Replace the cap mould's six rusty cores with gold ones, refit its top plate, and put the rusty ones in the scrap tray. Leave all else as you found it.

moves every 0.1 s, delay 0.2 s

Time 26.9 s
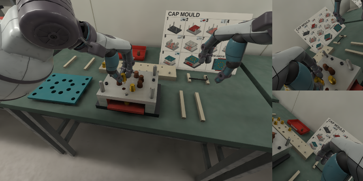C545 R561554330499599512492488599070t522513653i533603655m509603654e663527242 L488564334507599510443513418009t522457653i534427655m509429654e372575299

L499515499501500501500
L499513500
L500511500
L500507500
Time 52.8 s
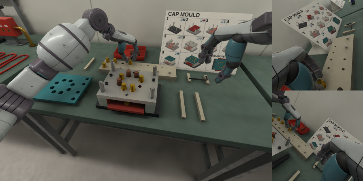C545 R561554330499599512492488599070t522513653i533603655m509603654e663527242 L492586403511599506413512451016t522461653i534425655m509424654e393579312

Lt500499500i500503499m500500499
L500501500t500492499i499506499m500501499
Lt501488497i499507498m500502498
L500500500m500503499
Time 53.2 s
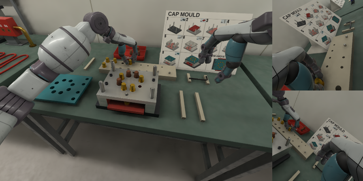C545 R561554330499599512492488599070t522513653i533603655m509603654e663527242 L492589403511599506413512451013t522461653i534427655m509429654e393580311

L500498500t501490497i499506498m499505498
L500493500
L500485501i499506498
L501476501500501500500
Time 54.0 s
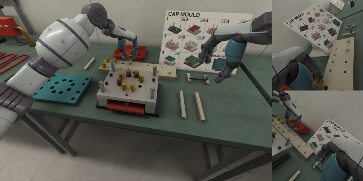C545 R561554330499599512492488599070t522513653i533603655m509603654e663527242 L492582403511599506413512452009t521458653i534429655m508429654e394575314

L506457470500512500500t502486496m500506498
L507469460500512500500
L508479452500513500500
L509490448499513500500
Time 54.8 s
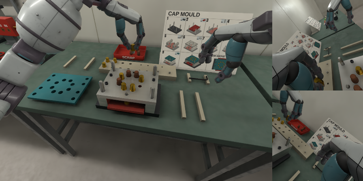C545 R561554330499599511492488599070t522513653i533603655m509603654e663527242 L497556374512599503402513485008t521458653i534430655m509429654e392567315

L511500446499513500500
L511504449499512500500
L510510455498511500500
L506516469498510500500
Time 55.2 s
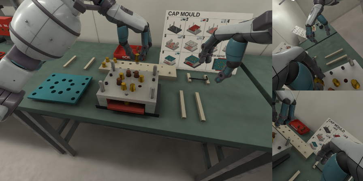C545 R561554330499599511492488599070t522513653i533603655m509603654e663527242 L501556352512599501401512504008t521458653i534430655m509429654e390571313

L503520484499507500500
L501516494499504500500
L500508498
L500502499
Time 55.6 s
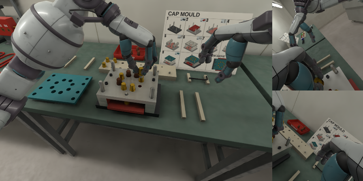C545 R561554330499599512492488599070t522513653i533603655m509603654e663527242 L504560338512599499402512516008t521458653i534430655m509429654e390576311

hold
hold
L499504500
L498509499501500498500
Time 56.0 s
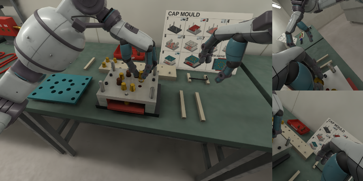C545 R561554330499599512492488599070t522513653i533603655m509603654e663527242 L504563337512599498402512518008t521458653i534430655m509429654e389577311

L498513499e491508491
L498515499501500498500
L498514500501500499500
L499513500
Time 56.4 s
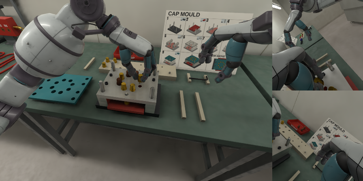C545 R561554330499599512492488599070t522513653i533603655m509603654e663527242 L504567337514599499403514518008t521458653i534430655m509429654e388580308

L499508500
hold
hold
hold
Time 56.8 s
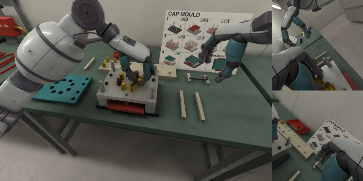C545 R561554330499599511492488599070t522513653i533603655m509603654e663527242 L503572337515599500403514518008t521458653i534430655m509430654e386582306

L501503500t501487496m500504498
L500507500t501494498i499503499m500502499
L500507500t500501500i500499500m499500500
L500504500m500499500
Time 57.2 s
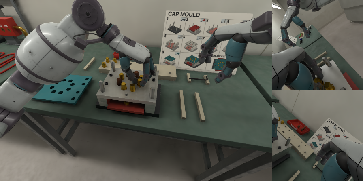C545 R561554330499599512492488599070t522513653i533603655m509603654e663527242 L503573337515599500403514518008t521458653i534430655m509429654e386583306

L500501500i500499500
Lt500501500m501499500
Lt500502500i500498500m500498500
Lt500505500i500496500m500495500
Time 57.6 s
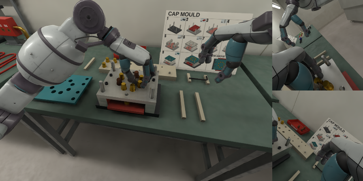C545 R561554330499599512492488599070t522513653i533603655m509603654e663527242 L503574337515599500403514518012t521460653i534428655m509428654e385584305

Lt500504500i500496500
Lt500501500m500497500
L500498500
L500490500
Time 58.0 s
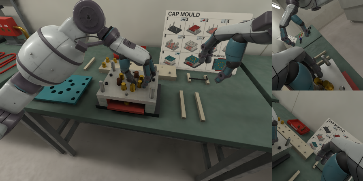C545 R561554330499599512492488599070t522513653i533603655m509603654e663527242 L503574337515599500403514518020t521464653i534424655m509423654e385584305

L500482501t500499500i500499500
L498476504
L493477511500500501500
L484486523499500502500m500499500
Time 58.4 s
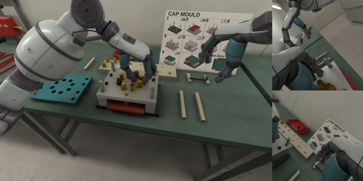C545 R561554330499599512492488599070t522513653i533603655m509603654e663527242 L503570337515599499403514518020t521463653i534423655m509422654e386582306

L478495532
L477502535499500501500
L481505530499500501500
L488510518
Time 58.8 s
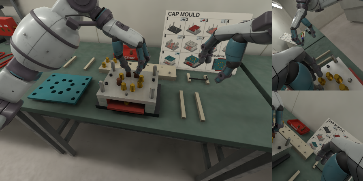C545 R561554330499599512492488599070t522513653i533603655m509603654e663527242 L496564348513599498403513518020t521462653i534422655m509422654e386577309

L495512508
L499509502
hold
hold
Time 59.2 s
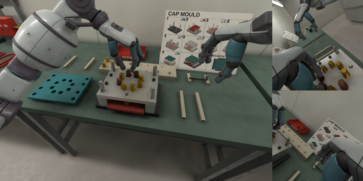C545 R561554330499599512492488599070t522513653i533603655m509603654e663527242 L492568355512599497403513518020t521462653i534422655m509422654e386577308

L500511500i500502500
L500521501t500496500i500505500m500504500
L500518501t500495500i500506500m500505500
L500507501t500495500i499507499
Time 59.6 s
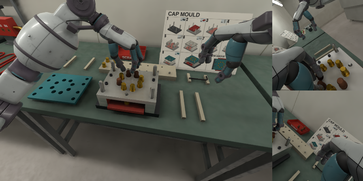C545 R561554330499599512492488599070t522513653i533603655m509603654e663527243 L492571355512599498402512518019t521462653i534423655m509422654e385578308

L500503499t500501500i499502499m501504500
Lt500501500m501504501
Lm501504501
Lm500505500
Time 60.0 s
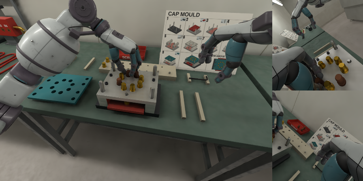C545 R561554330499599512492488599070t522513653i533603655m509603654e663527242 L492574355513599498402513518012t521460653i534427655m509428654e385581306

Lt500498499i500499500m500501499e498496501
L500498499t501493498i500502499m500502498
L499490499t501488497i499505499m500504498
L499482500t501487497i499506499m500506498
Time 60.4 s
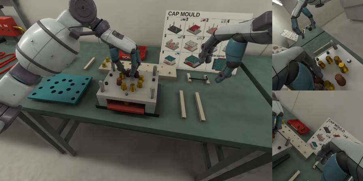C545 R561554330499599512492488599070t522513653i533603655m509603654e663527242 L492574355512599498402513518011t521460653i534427654m509431654e385580306

L499472501500498501500t501487497i499507498m499506498
L500467504500496501500t501491498i499506498m500504498
L500467516500493500500
L500472531500491500500t501490497i498507497m500503498
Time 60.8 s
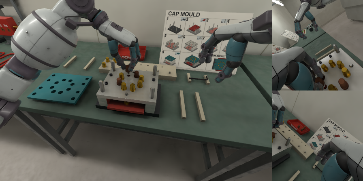C545 R561554330499599512492488599070t522513653i533603655m509603654e663527242 L491566355512599498402512516007t521458653i534427655m509433654e385576308

L500483545500490500500t501488496i498508497m499504498
L500494554500490500500t501486496
L499501558500489500500e516487512
L498503559501489500500e515487511
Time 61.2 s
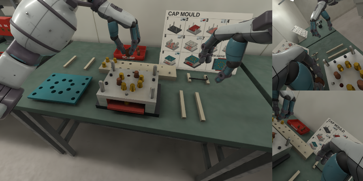C545 R561554330499599512492488599070t522513653i533603655m509603654e663527243 L492556370512599499401512504007t521458653i534427655m509433654e390569314

L498507557502489500500t502487496i499509497e516490510
L498513555502488500500e517494509
L500517554502488500500e518495509
L500521553502489501500e519496509
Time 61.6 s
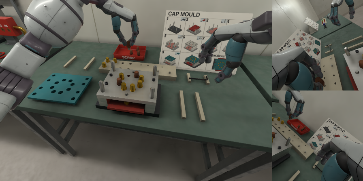C545 R561554330499599512492488599070t522513653i533603655m509603654e663527243 L491558394512599500401512489007t521457653i534427655m508433654e397564319

L501524552502489501500e521496509
L501524552502488500500e522495509
L499523552502488500500
L498523552502489500500
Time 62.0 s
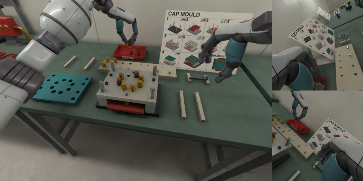C545 R561554330499599511492488599070t522513653i533603655m509603654e663527242 L492566413512599502404512475006t521457653i535427655m508434653e406561323

L498523551502489501500
L499522549502489501500
L500518539502491501500
L500512527502494501500
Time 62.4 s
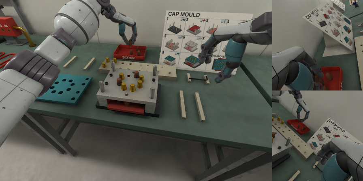C545 R561554330499599511492488599070t522513653i533603655m509603654e663527242 L491576437511599504410512458006t521457653i535427655m508434653e419557327

L499506514502496501500i497510497m500502499
hold
hold
L500500500
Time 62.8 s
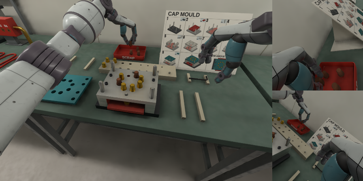C545 R561554330499599512492488599070t522513653i533603655m509603654e663527242 L491581447510599505413512451006t521457653i534427655m508434653e430552330

L501501500
L500505500
L500511500
L499517500
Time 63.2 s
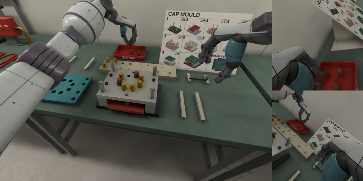C545 R561554330499599512492488599070t522513653i533603655m509603654e663527242 L492581447510599506413512451006t521457653i534427655m508434653e429553330

L499520500
L500519500
L501514500i498511496m501501500
L501507500
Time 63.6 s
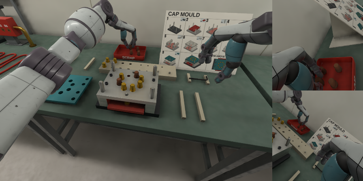C545 R561554330499599512492488599070t522513653i533603655m509603654e663527242 L491588447510599506413512451006t521457653i534427655m508434653e429556329

hold
L500500500
hold
L500501500t502491497i498508497
L500502500t501497499i499503499m500501500
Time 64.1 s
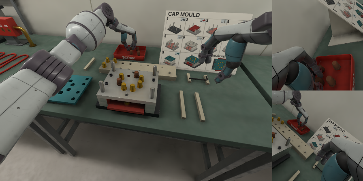C545 R561554330499599512492488599070t522513653i533603655m509603654e663527242 L491591447510599506413512451006t521457653i534427655m509433654e429558329

L499503500t500501500i500499500m500499500
hold
L500502500m500498500
Lt500501500i499500500m500498500
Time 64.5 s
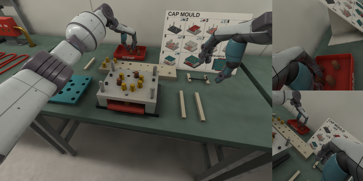C545 R561554330499599512492488599070t522513653i533603655m509603654e663527242 L491592447510599506413512451009t521458653i535425655m509433654e429558329

L500499500t500503500i500498500m500496501
L500491500t500506500i500495499m500490501
L500482500i499496499m500488501e497489502
L500471499t500502500i499499500m500493500e496484502
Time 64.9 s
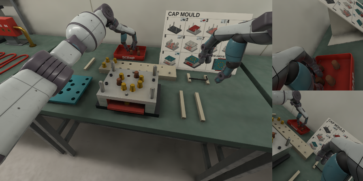C545 R561554330499599512492488599070t522513653i533603655m509603654e663527242 L491592447510599506413512451013t521461653i534423655m509430654e429558329

L497466496t500499500m500498500
L490474486
L482489475
L474498466
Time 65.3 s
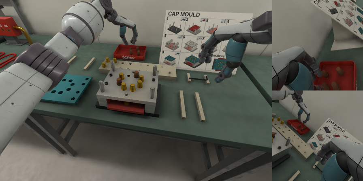C545 R561554330499599512492488599070t522513653i533603655m509603654e663527242 L491581446510599506413512451022t521464653i534421655m509421654e428553330

L470500460
L469500457e446522476
L470500457e450518475
L471500456e453516473
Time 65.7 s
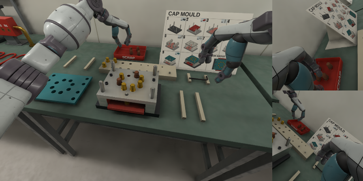C545 R561554330499599512492488599070t522513653i533603655m509603654e663527242 L480578431510599507414512451021t521463653i534421655m509422654e409562323

L471502455e455515471
L470502455e456512470
L469502455e457510468
L472505459
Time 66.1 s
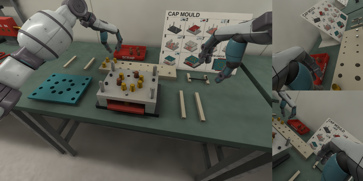C545 R561554330499599512492488599070t522513653i533603655m509603654e663527242 L468578413510599508414512451021t521463653i534421655m509422654e388570312

L477508466
L486514478
L493517489
L498513496
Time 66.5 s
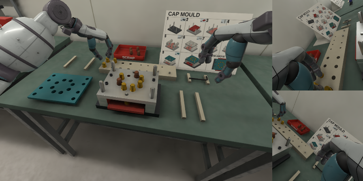C545 R561554330499599512492488599070t522513653i533603655m509603654e663527242 L457580398510599507414512451021t521463653i534422655m509422654e371573300

hold
hold
hold
L500509500t500497500i500504500m500503500
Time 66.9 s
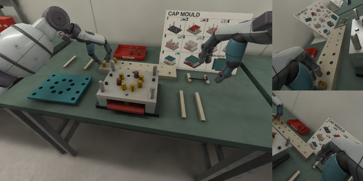C545 R561554330499599511492488599070t522513653i533603655m509603654e663527242 L456584396510599506413512451021t521463653i534422655m509422654e369576296

L500517500t500496500i500506500m500504500
L499515500t500496500m500504500
Lt500496500i500506499m500504500
Lt500501500i500501499m500504500
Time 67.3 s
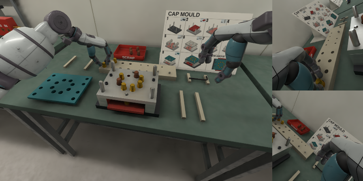C545 R561554330499599512492488599070t522513653i533603655m509603654e663527242 L456588396510599506413512451016t521461653i534425655m509424654e369577296

Lm500504500
Lm500505500
Lt501495499i500501500m500500499
L500499499t501491498i499504499m500501499
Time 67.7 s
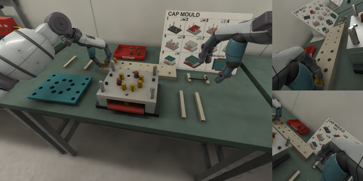C545 R561554330499599512492488599070t522513653i533603655m509603654e663527242 L456589396510599506413512451013t521461653i534427654m509429654e368578295

L500497499t501488497i499505499m500502498
L500490500t501490498
L500482500i499506499
L500475500500503499500t501492498i499506498
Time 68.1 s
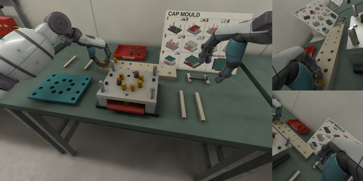C545 R561554330499599512492488599070t522513653i533603655m509603654e663527242 L456588396510599506413512451009t521458653i534427655m509429654e368578295

L500469499500506499500i499507498m500503499
L503460497500509500500t501490497m500504499e507480515
L508453493499512500500t502488496i498508497m499504498e510475519
L516454485499514500500
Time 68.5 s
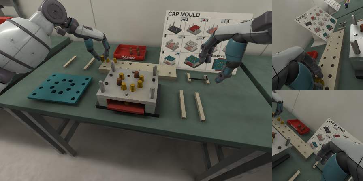C545 R561554330499599512492488599070t522513653i533603655m509603654e663527242 L456577395511599506411513456009t521458653i534427655m509430654e370574298

L523461476500515500500
L530472468500515500500
L535482464499514500500
L537493461499514500500
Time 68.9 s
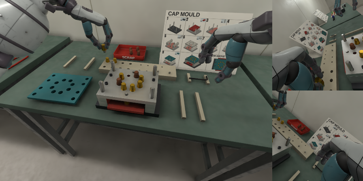C545 R561554330499599511492488599070t522513653i533603655m509603654e663527242 L463559388512599504404513475008t521457653i534427655m508431653e374566304

L537498459499515500500
L536501458499515500500
L536501460499514500500e513505507
L533506463499513500500e512506506
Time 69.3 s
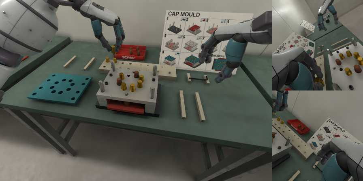C545 R561554330499599511492489599070t522513653i533603655m509603654e663527242 L478556371512599501401512496008t521457653i534427655m508431653e379567308

L528510469499512500500e511509504
L518516480499510499500
L509518491499507499500
L502513497499504500500
